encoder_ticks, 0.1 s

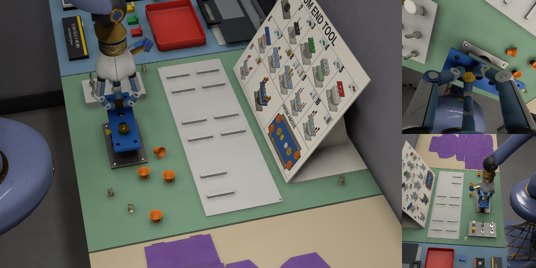R joints -11 13 4 124 -1 43 113, 404 95 96, 0 1 -100, -12 -99 -1, 18, tips 0 -16 145, 14 7 145, -17 8 146. Torso joints 538. Base. Camera 231 -1067 1092, 22 69 -69, 95 -30 0
1917,2191,2093,3464,2039,2535,3331,18,0,-16,145,14,7,145,-17,8,146,538,0,0,2048

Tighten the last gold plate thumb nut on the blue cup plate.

1868,2189,2041,3467,2045,2533,3633,4,0,-6,141,0,5,139,-3,-1,139,538,0,0,2048
